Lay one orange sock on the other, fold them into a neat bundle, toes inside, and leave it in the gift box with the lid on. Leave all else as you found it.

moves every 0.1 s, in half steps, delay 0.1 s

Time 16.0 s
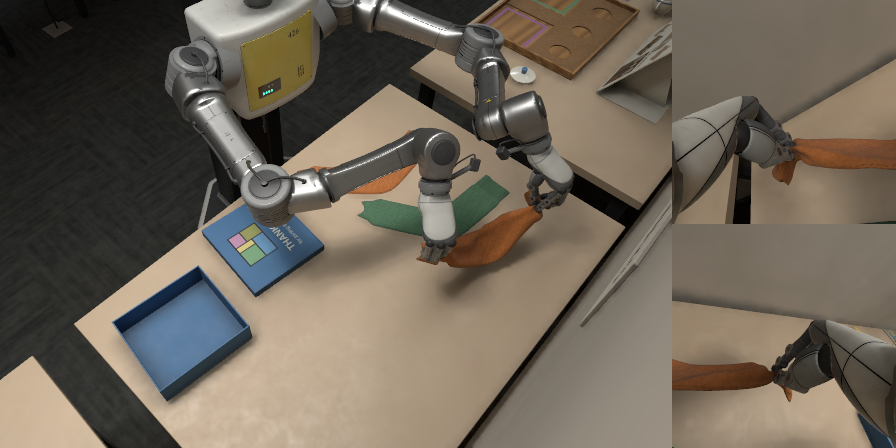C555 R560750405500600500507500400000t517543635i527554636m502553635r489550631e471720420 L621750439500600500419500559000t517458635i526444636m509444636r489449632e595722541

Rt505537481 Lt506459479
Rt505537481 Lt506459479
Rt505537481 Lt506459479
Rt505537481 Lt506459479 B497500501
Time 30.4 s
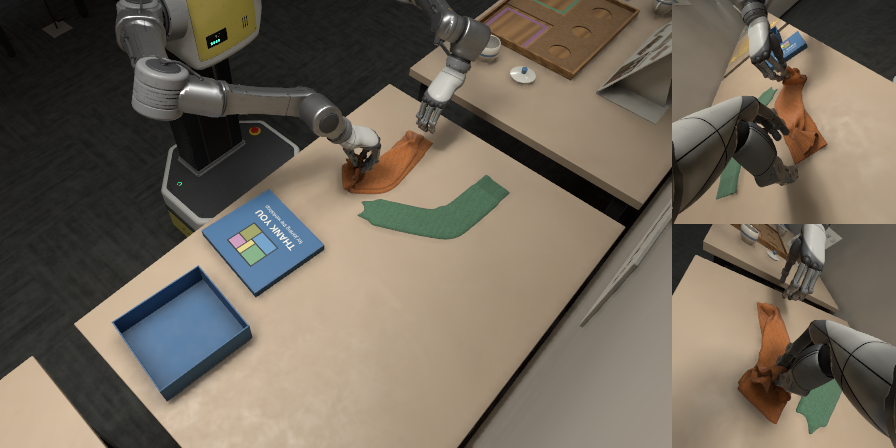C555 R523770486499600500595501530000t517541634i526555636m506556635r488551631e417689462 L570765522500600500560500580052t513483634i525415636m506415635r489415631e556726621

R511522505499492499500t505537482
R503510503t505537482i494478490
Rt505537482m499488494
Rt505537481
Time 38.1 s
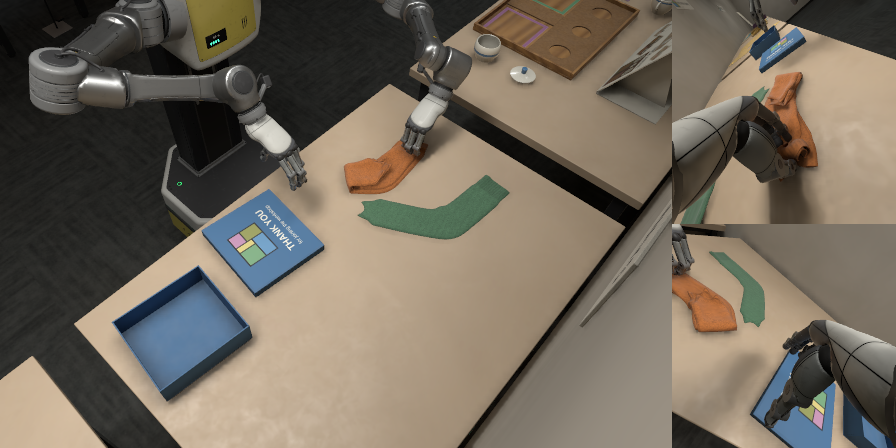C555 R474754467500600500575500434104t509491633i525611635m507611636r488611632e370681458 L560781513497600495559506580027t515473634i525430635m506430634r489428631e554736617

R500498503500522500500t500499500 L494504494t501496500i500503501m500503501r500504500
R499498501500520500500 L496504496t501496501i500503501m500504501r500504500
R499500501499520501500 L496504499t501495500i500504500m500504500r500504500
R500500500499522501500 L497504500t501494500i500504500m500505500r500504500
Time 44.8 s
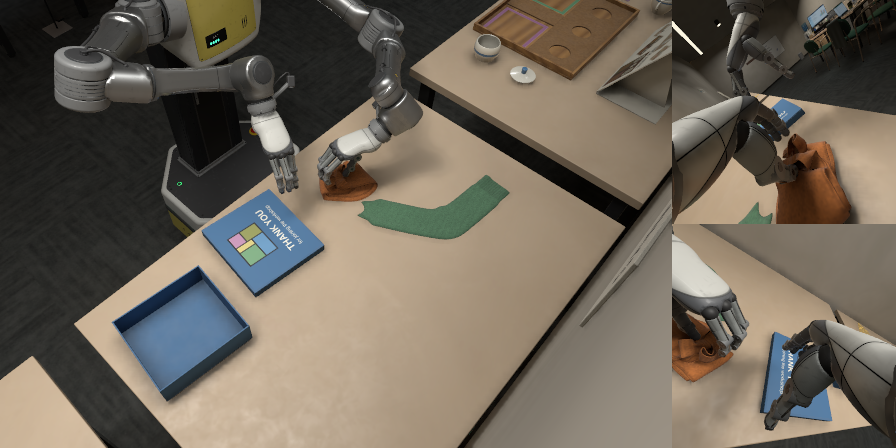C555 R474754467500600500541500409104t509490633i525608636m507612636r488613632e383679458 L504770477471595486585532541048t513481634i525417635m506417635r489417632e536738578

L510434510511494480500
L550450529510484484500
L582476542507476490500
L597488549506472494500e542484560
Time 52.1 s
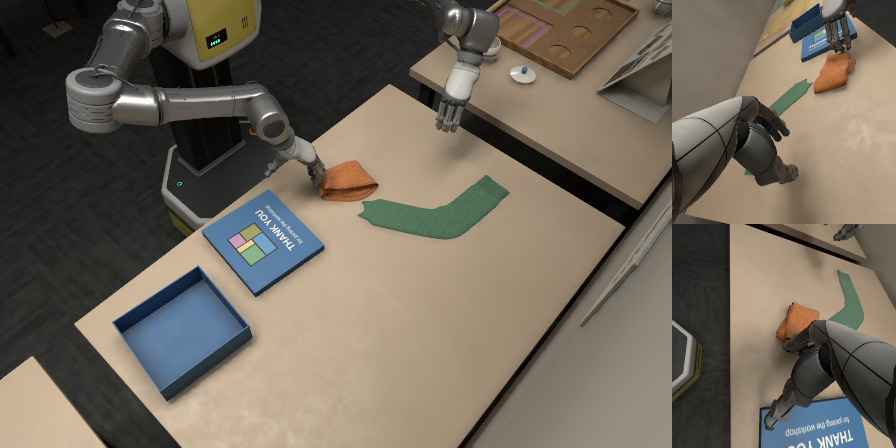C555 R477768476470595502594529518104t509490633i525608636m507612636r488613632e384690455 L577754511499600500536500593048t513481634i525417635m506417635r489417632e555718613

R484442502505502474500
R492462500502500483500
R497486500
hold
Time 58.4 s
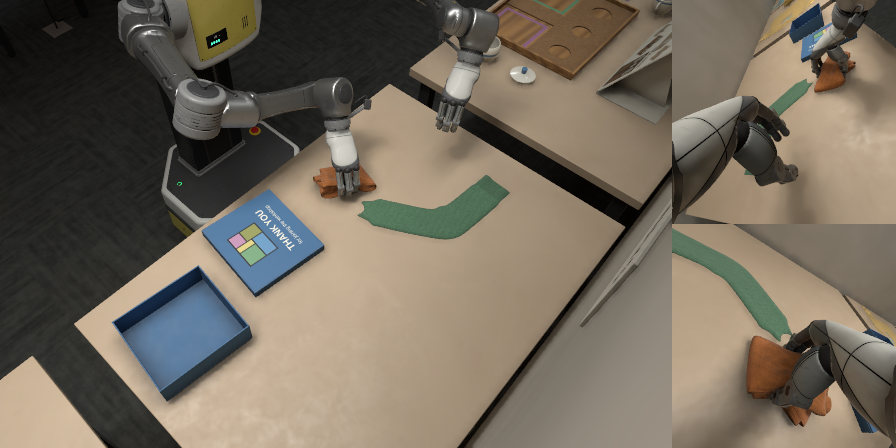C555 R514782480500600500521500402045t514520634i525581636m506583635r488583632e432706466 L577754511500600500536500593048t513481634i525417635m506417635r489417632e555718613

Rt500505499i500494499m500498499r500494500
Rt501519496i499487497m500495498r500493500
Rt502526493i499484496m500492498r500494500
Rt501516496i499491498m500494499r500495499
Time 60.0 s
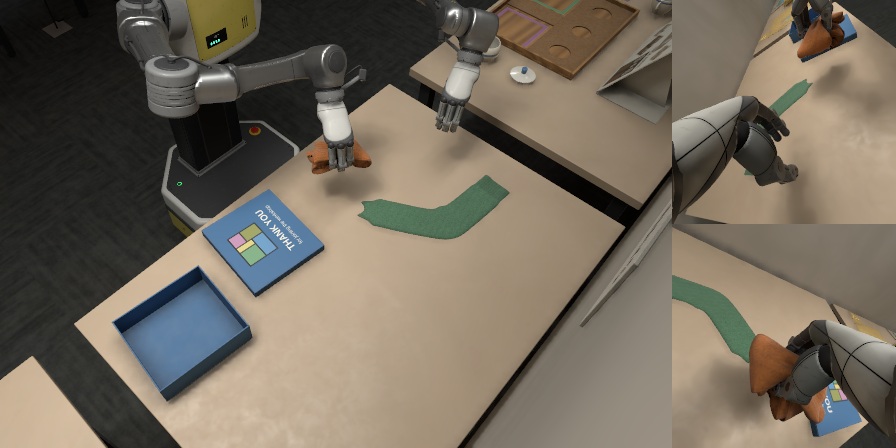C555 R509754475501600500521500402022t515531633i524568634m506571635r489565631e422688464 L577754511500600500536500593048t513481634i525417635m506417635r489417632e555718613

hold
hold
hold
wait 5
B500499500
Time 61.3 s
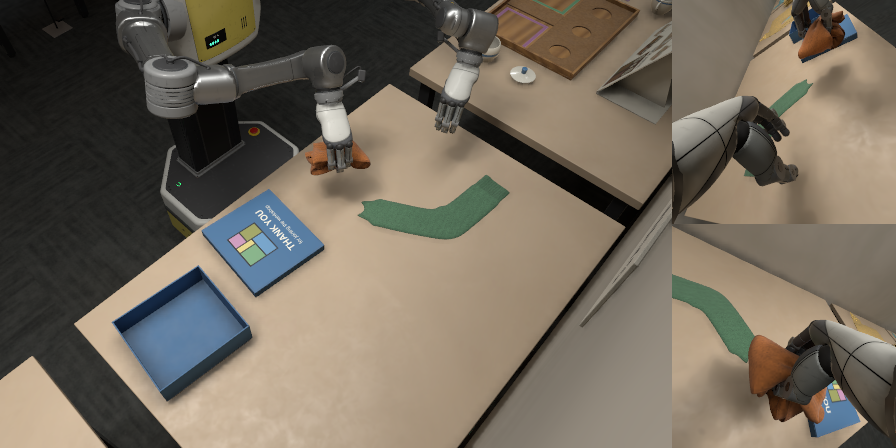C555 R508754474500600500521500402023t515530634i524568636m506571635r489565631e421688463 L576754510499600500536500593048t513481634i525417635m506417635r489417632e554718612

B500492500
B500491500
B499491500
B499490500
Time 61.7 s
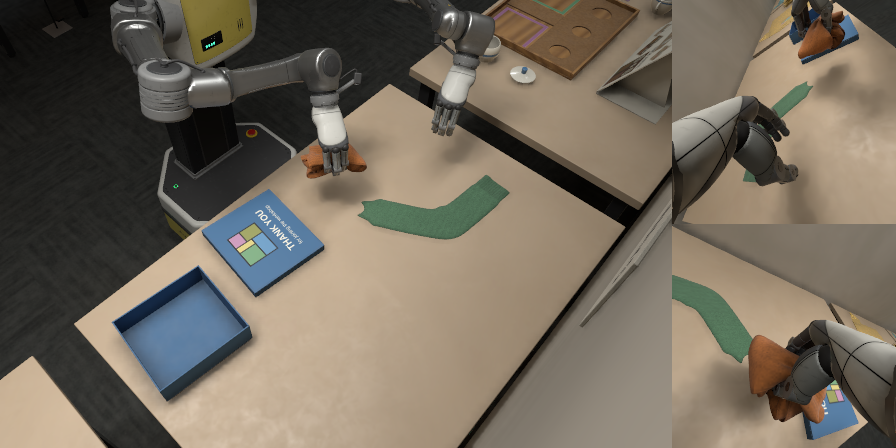C555 R506754471500600500521500402023t515530634i524568636m506571635r489565631e419688461 L574754508499600500536500593048t513481634i525417635m506417635r489417632e552718610

B500489500
B500489500
B500490500
B500490500
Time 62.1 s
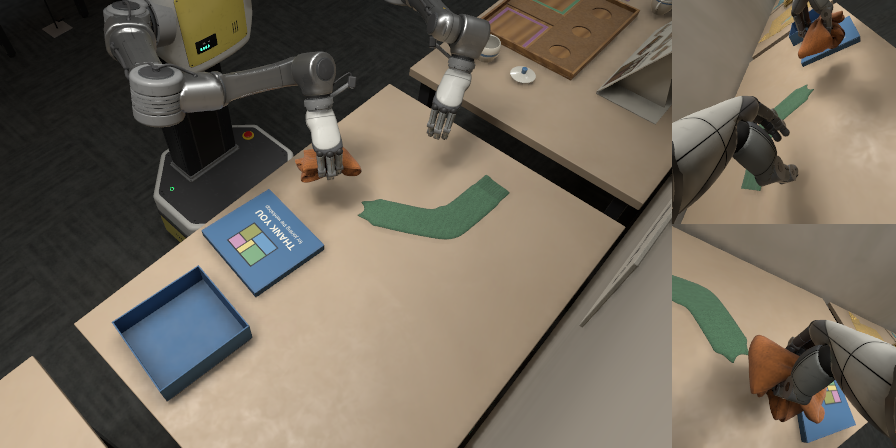C555 R502754468500600500521500402023t515530634i524568636m506571635r489565631e416688458 L571754504500600500536500593048t513481634i525417635m506417635r489417632e549718607

B500491500
R499498501 B500491500
B500492499
B500493500
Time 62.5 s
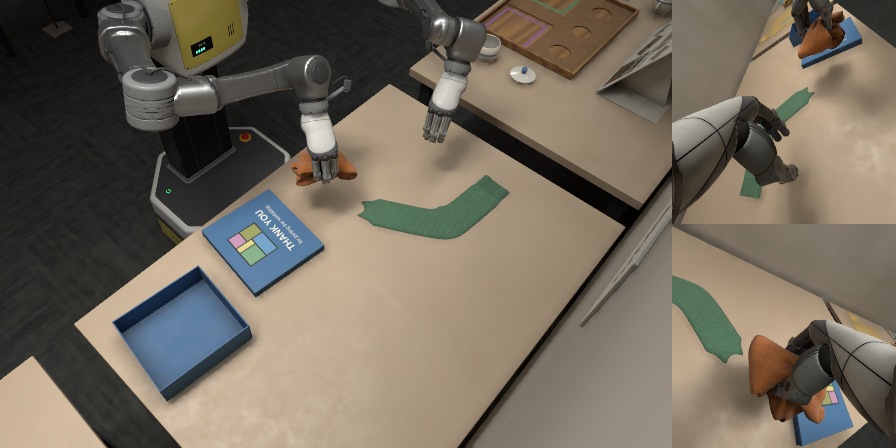C555 R500754465500600500521500402023t515530634i524568636m506571635r489565631e413688455 L568754502500600500536500593048t513481634i525417635m506417635r489417632e546718604

B500495500
B500496500
hold
B500499500
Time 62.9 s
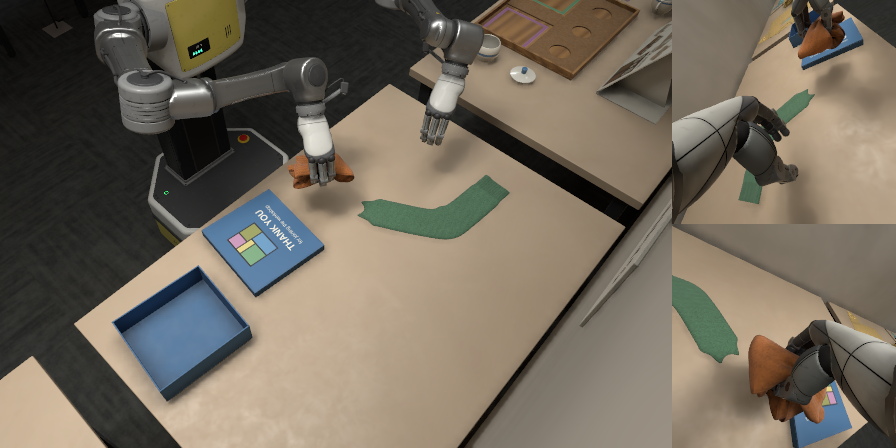C555 R498754463500600500521500402023t515530634i524568636m506571635r489565631e411688453 L566754500500600500536500593048t513481634i525417635m506417635r489417632e545718602

B500499500
B500498500
B500497500
B500495500
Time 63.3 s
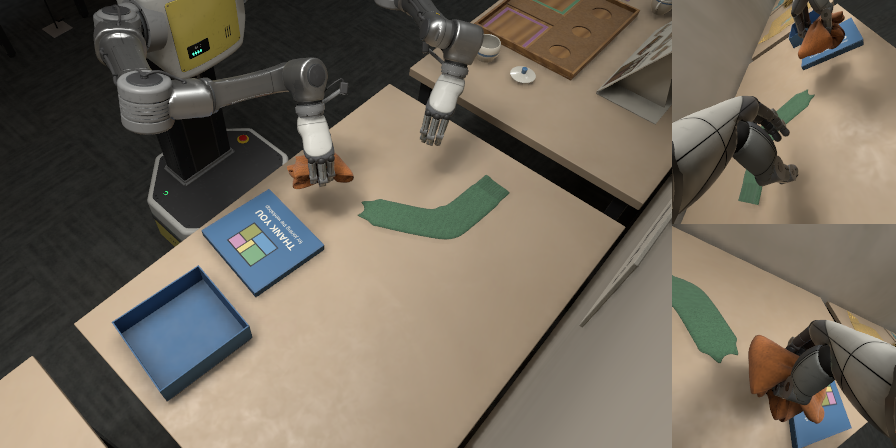C555 R498754463500600500521500402023t515530634i524568636m506571635r489565631e411688453 L566754500499600500536500593048t513481634i525417635m506417635r489417632e544718601

B499494500
B499493500
B500492500
B500491500
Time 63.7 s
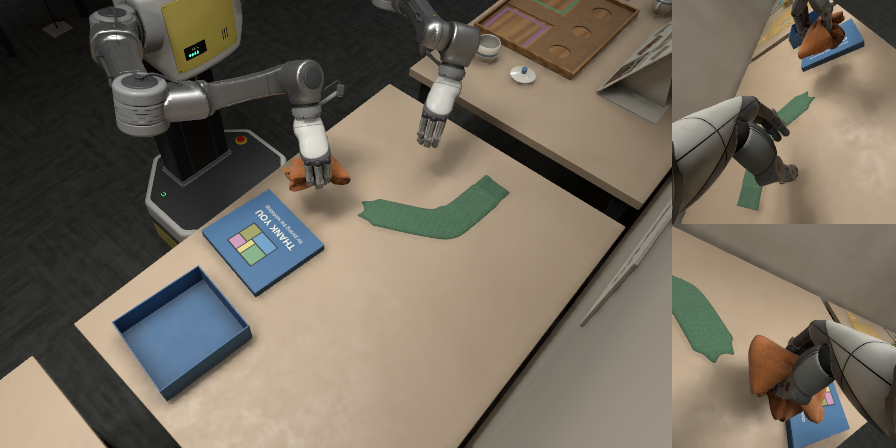C555 R496754461500600500521500402023t515530634i524568636m506571635r489565631e409688451 L564754498500600500536500593048t513481634i525417635m506417635r489417632e542718600

B500491500
B500490500
B500490500
B500489500
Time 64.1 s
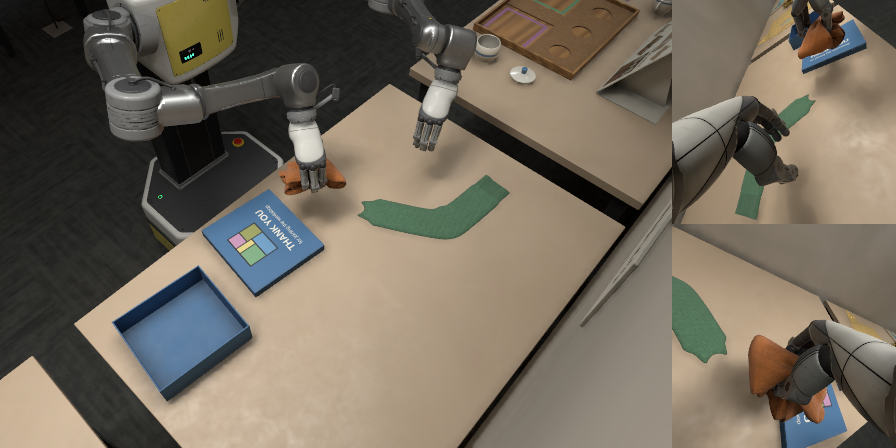C555 R493754458500600500521500402023t515530634i524568636m506571635r489565631e406688448 L561754495499600500536500593048t513481634i525417635m506417635r489417632e540718597

B500489500
B500490500
B500491499
B499491500
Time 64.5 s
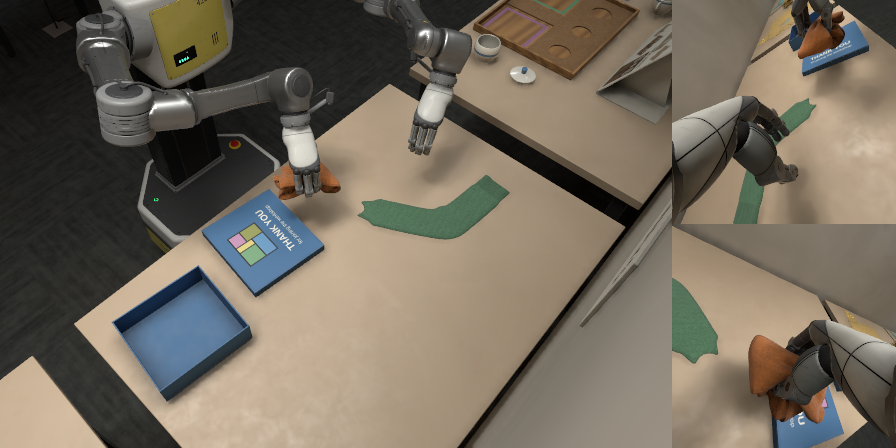C555 R490754454500600500521500402023t515530634i524568636m506571635r489565631e402688444 L558754491500600500536500593048t513481634i525417635m506417635r489417632e536718593

B499492500
B500493500
B500494500
B500495500
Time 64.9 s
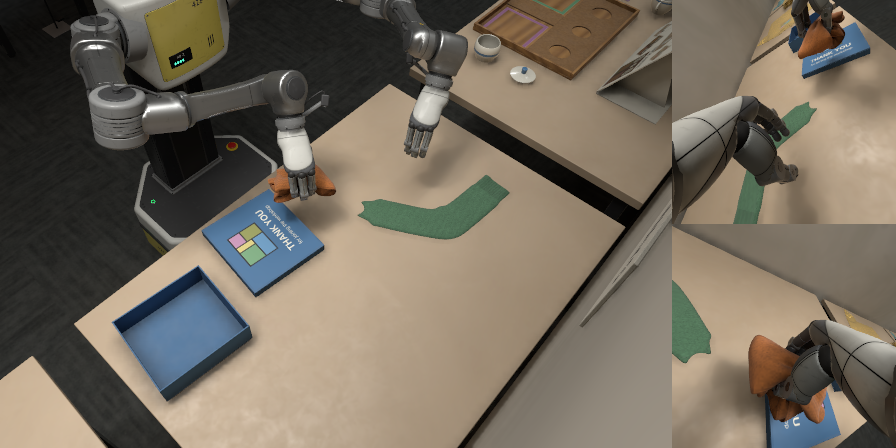C555 R487754452500600500521500402023t515530634i524568636m506571635r489565631e401688442 L556754489500600500536500593048t513481634i525417635m506417635r489417632e534718591

B500497500
B500498500
B500498500
B500494500
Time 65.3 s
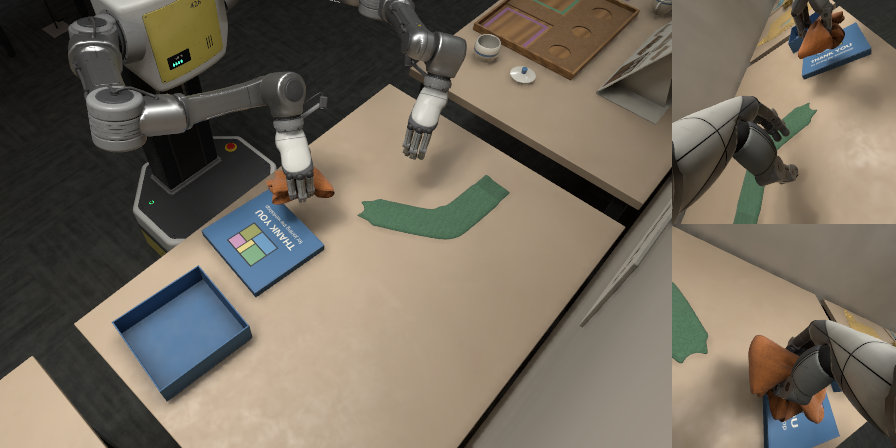C555 R487754451500600500521500402023t515530634i524568636m506571635r489565631e399688441 L555754488500600500536500593048t513481634i525417635m506417635r489417632e533718590

B500486500
B500476500
B499468500
B499460499
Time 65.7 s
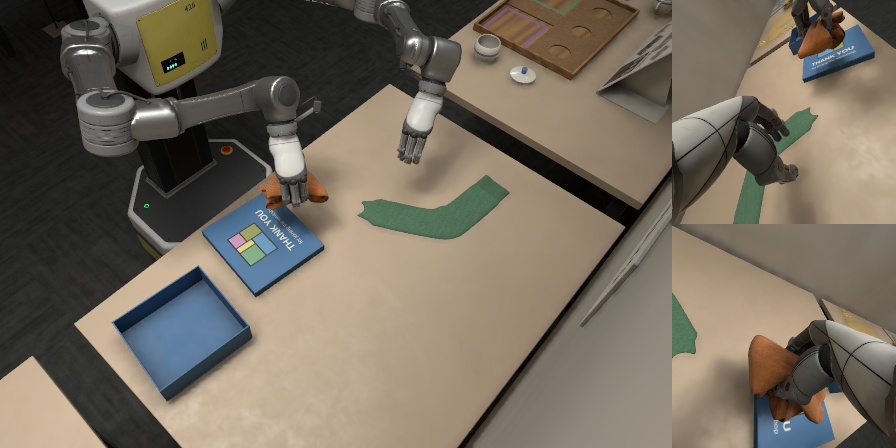C555 R482754446500600500521500402023t515530634i524568636m506571635r489565631e395688437 L550754483499600500536501593048t513481634i525417635m506417635r489417632e529718586

B499453499
R497498500 B499447500
B499441500
B499436499
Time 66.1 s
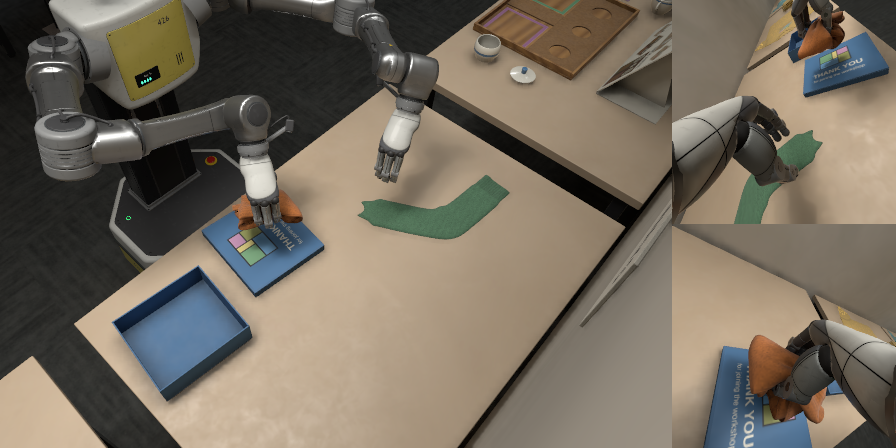C555 R467754431500600500521500402023t515530634i524568636m506571635r489565631e381688423 L535754467499600500536500593048t513481634i525417635m506417635r489417632e515718571

B499433499
B498431500
B498429500
B499429499
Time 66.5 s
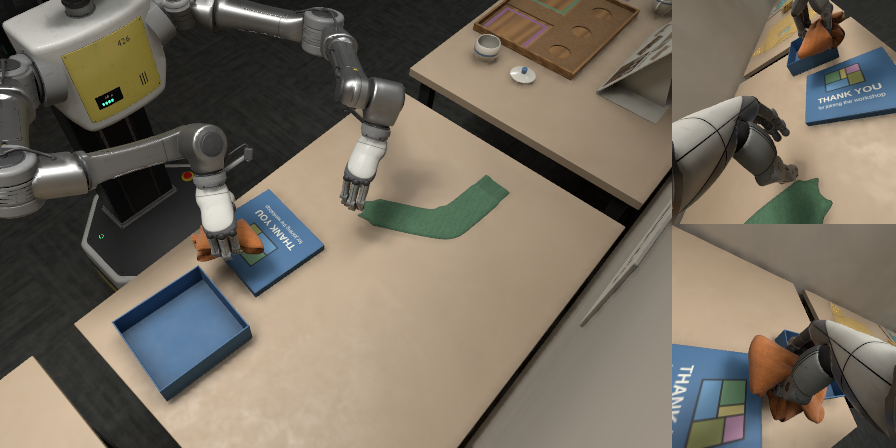C555 R446754410500600500520500402023t515530634i524568636m506571635r489565631e361688402 L514754446499600500536500593048t513481634i525417635m506417635r489417632e495718551

B499430499
B499432499
B499436499
B499440499
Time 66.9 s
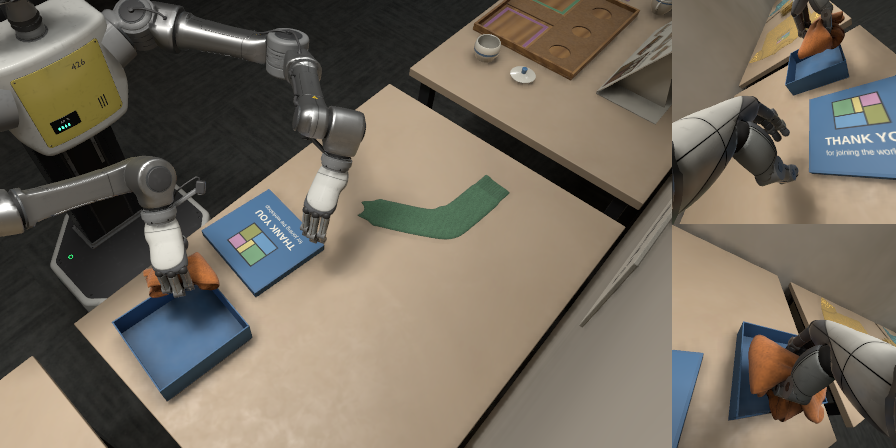C555 R425754388500600500520500402023t515530634i524568636m506571635r489565631e340689380 L493754424500600500536500593048t513481634i525417635m506417635r489417632e474718529

B499445500
B499451500
B499458500
B499466500
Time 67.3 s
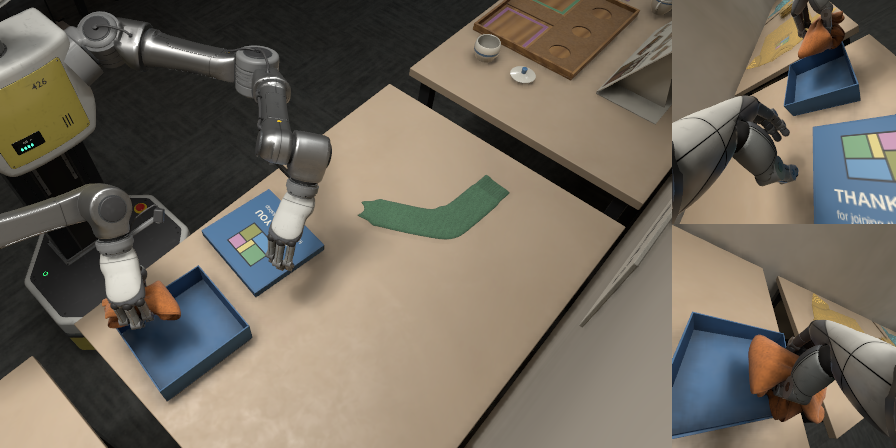C555 R407754370500600500520500402023t515530634i524568636m506571635r489565631e320688360 L475754406500600500537500593048t513481634i525417635m506417635r489417632e454718508

B499475500
B500483499
B500491500
hold
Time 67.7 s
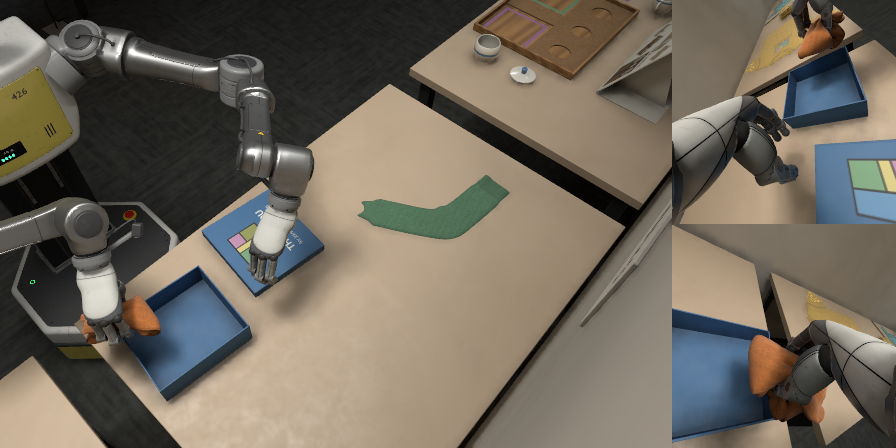C555 R401754364501600500520500402023t515530634i524568636m506571635r489565631e314688354 L470754400500600500537500593048t513481634i525417635m506417635r489417632e449718502

hold
hold
hold
hold
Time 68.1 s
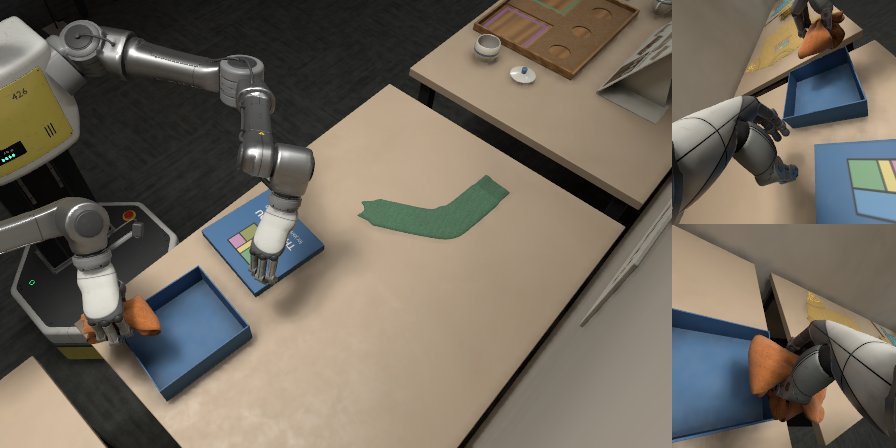C555 R402754364500600500520500402023t515530634i524568636m506571635r489565631e314688354 L470754401500600500536500593048t513481634i525417635m506417635r489417632e449718502

R523498508500484500500
R548498516500470500500
R558498520500464500500
R557498519500462500500
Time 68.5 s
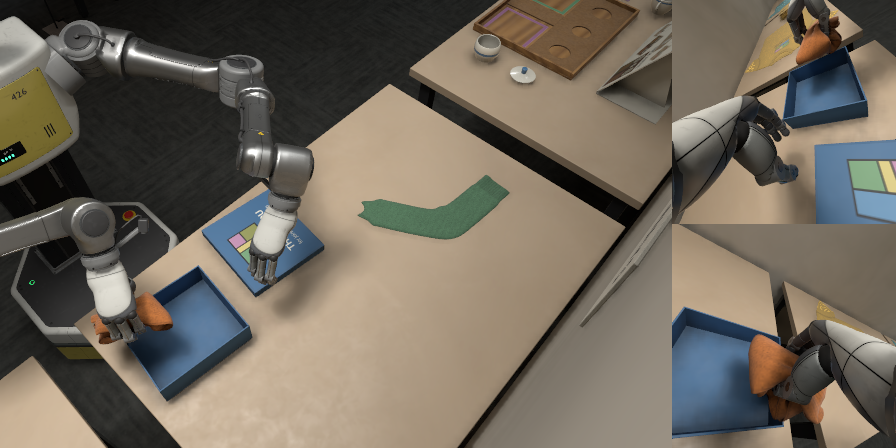C555 R408754366500600500534500406023t515530634i524568636m506571635r489565631e317689355 L470754400500600500536500593048t513481634i525417635m506417635r489417632e449718502

R556500517500462497500
R553502517500464497500e520512508
R546514516500466497500e519516507
R538526512500472497500
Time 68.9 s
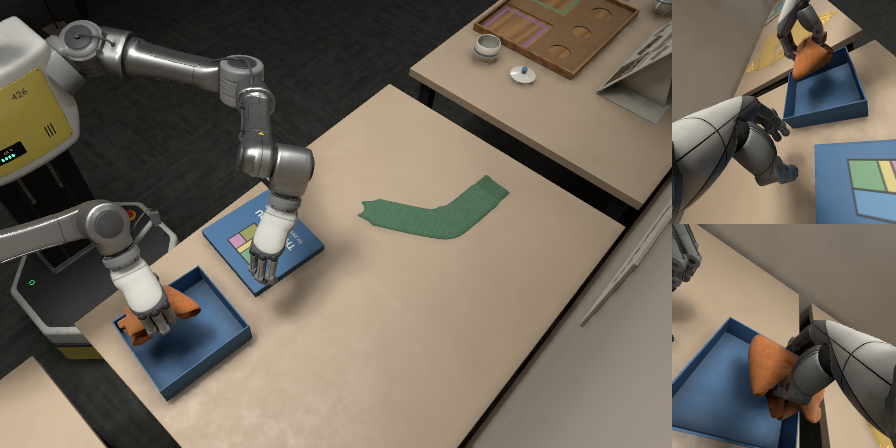C555 R422755370499600500560500420023t515530634i524568636m506571635r489565631e323692358 L470754400500600500537500593048t513481634i525417635m506417635r489417632e449718502

R523546508501484499500
R510560504
R503568503
R500564500e507544498
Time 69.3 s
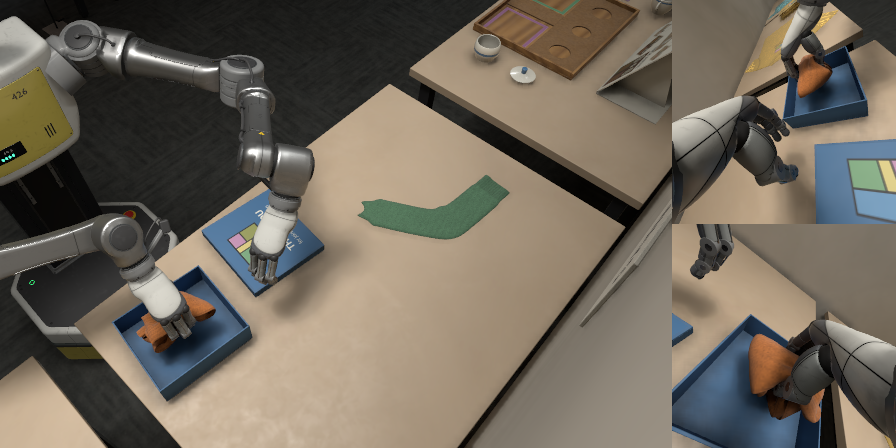C555 R425766371499600500566501425023t515530634i524568636m506571635r489565631e325698358 L470754400500600500536500593048t513481634i525417635m506417635r489417632e449718502

R497552500e506532500
R497540503
R499532501
R497530500
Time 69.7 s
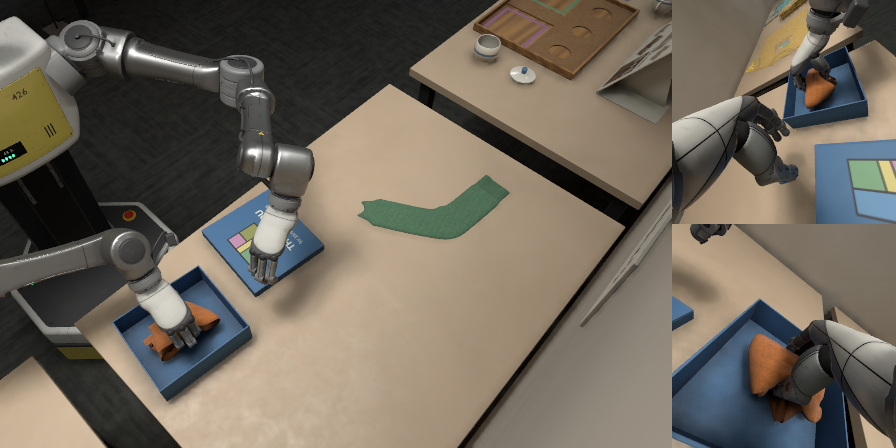C555 R426777372500600500566500425023t515530634i524568636m506571635r489565631e327705358 L470754400500600500537500593048t513481634i525417635m506417635r489417632e449718503

R497520500
R497506500
hold
hold
hold
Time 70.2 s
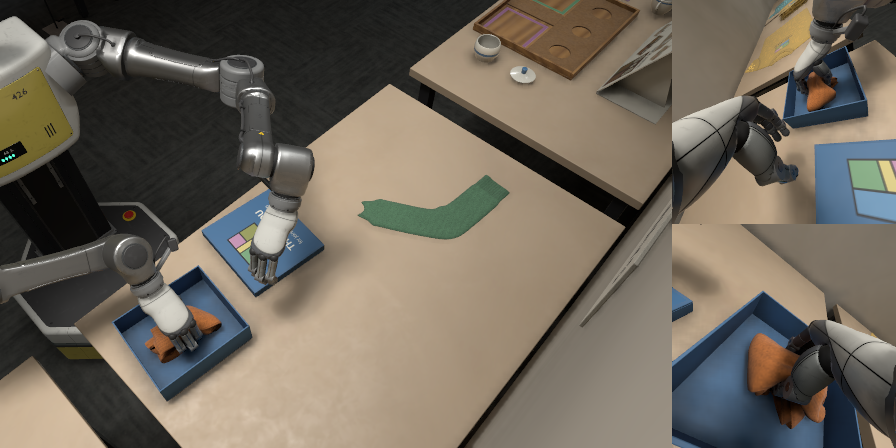C555 R426780371500600500566500425023t515530634i524568636m506571635r489565631e327708358 L470754400500600500536500593048t513481634i525417635m506417635r489417632e449718502

Rt500500501
Rt499494501i501507501m500506501r500507501
Rt497480501i501522502m500520502r500523503
Rt495469500i500534500m500530501r500537500
Rt496472498i500528498r500529499
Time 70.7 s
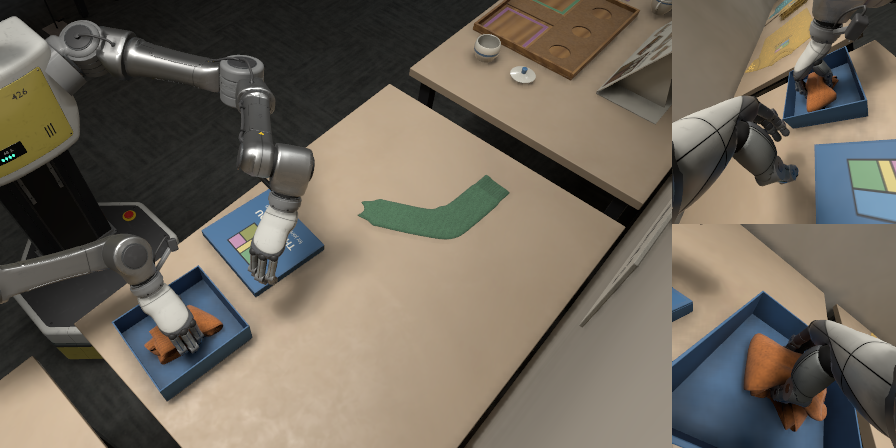C555 R426780371500600500566500425051t513517635i525584638m506585637r488581634e327708358 L470754400500600500537500593048t513481634i525417635m506417635r489417632e449718502

Rt497482498m500516499
Rt499494499i500505499m500507499r500507499
Rt500499500r500504499
R497496500
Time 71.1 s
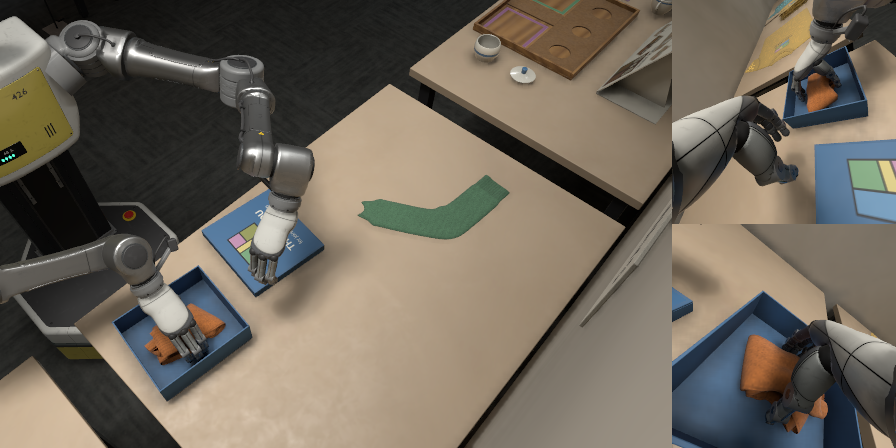C555 R426780371500600500566500425095t509495633i525606635m507606636r488605632e327708358 L470754400500600500537500593048t513481634i525417635m506417635r489417632e449718502

R497474500t500501500
R499444501
R499426501e497454503
R497424500
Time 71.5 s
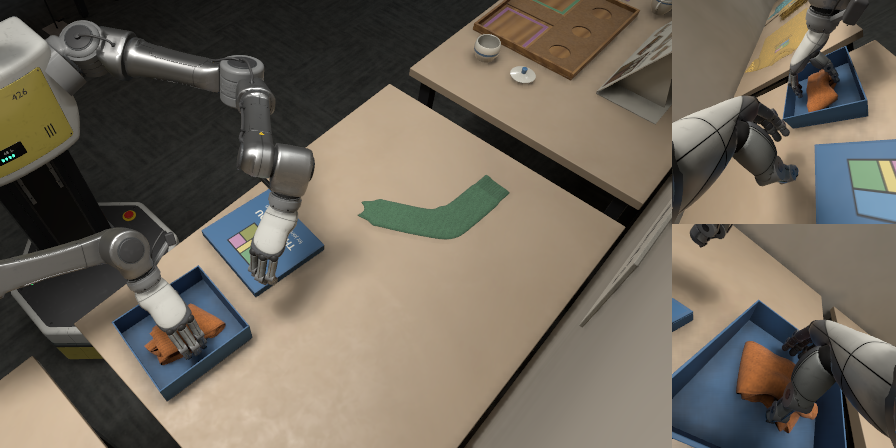C555 R426773372500600500566500425094t510496634i525606635m507606635r488606631e326705358 L470754400499600500537500593048t513481634i525417635m506417635r489417632e449718502

R500426506
R506430514
R516442532
R527458550e539476532
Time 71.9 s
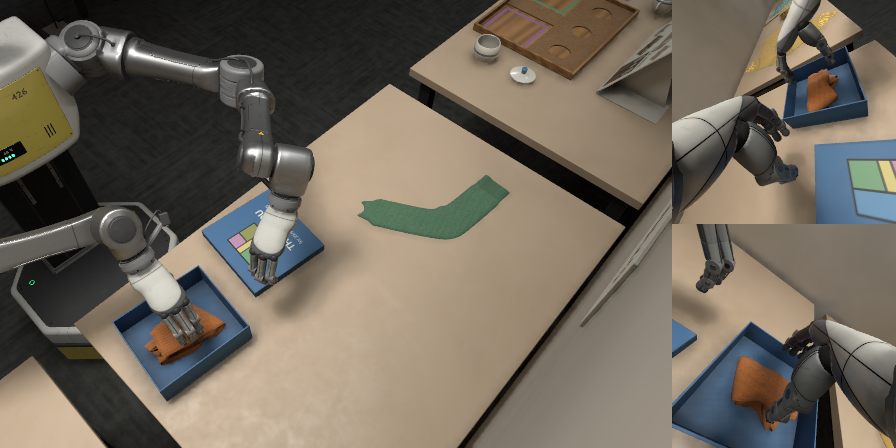C555 R427758374500600500566500425094t510496634i525606635m507606635r488607631e326696359 L470754400500600500536500593048t513481634i525417635m506417635r489417632e449718502

R521476542
R507490518
hold
R497498497
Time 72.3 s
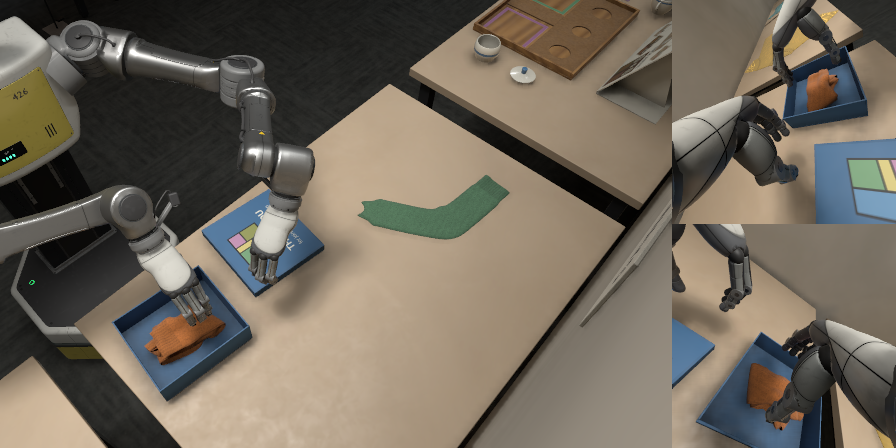C555 R431754380500600500566500425094t510496634i525606635m507606635r488607631e331692363 L470754401499600500536500593048t513481634i525417635m506417635r489417632e449718502

hold
B502496508
B507487525
B513479541
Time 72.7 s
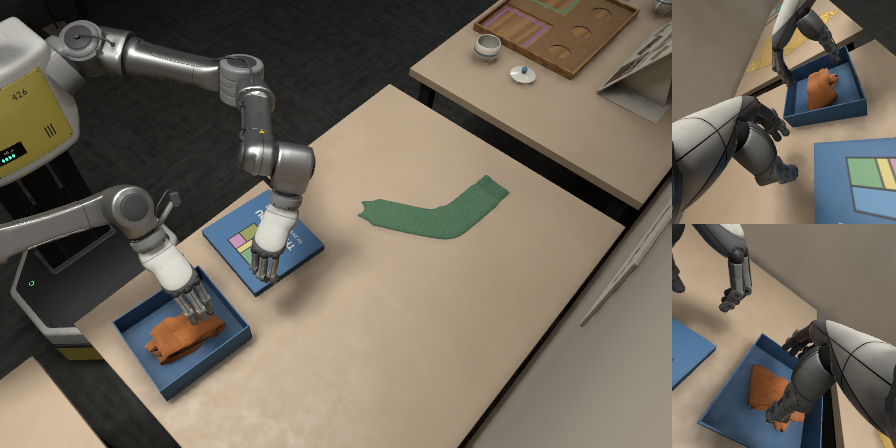C555 R432754382500600500567500426094t510496634i525606635m506606635r488607631e332692363 L471754403500600500535500594048t513481634i525417635m506417635r489417632e449718503

B516474550
B516475549
B512480539
B506489522
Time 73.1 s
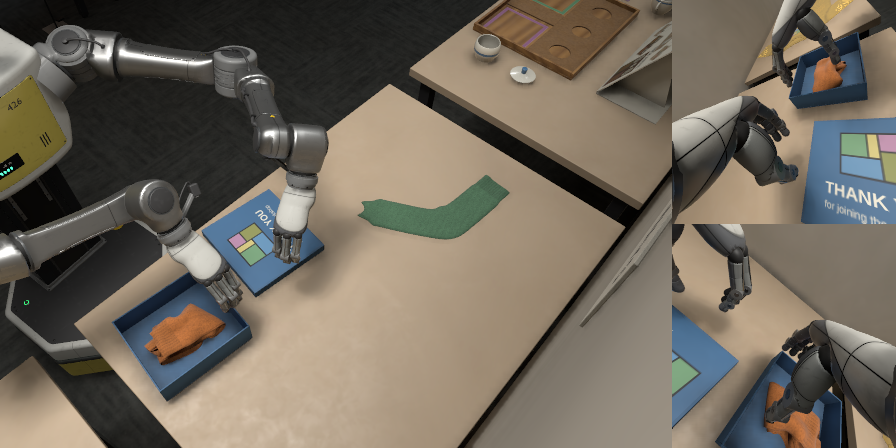C555 R445754388500600501577501436094t510496634i525606635m507606635r488607631e348692357 L481754415500600500521500598048t513481634i525417635m506417635r489417632e444718511

hold
hold
hold
hold
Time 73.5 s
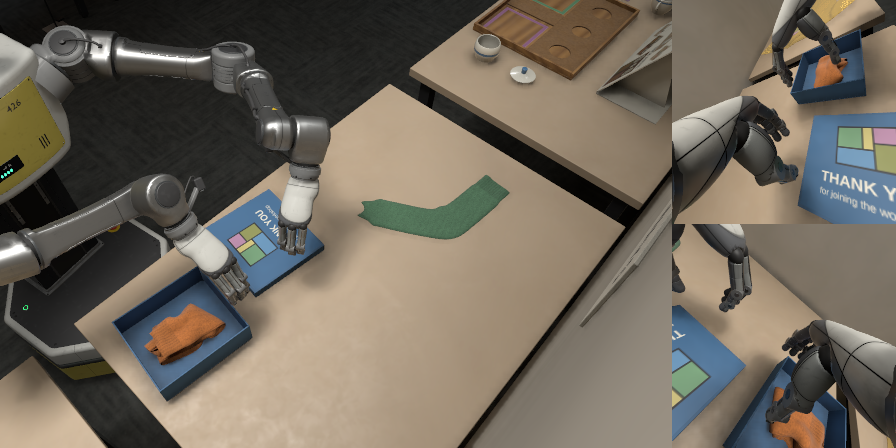C555 R447754391500600500578500438094t510496634i525606635m507606635r488607631e352692356 L482754418500600500519501598048t513481634i525417635m506417635r489417632e443718515

hold
hold
hold
hold
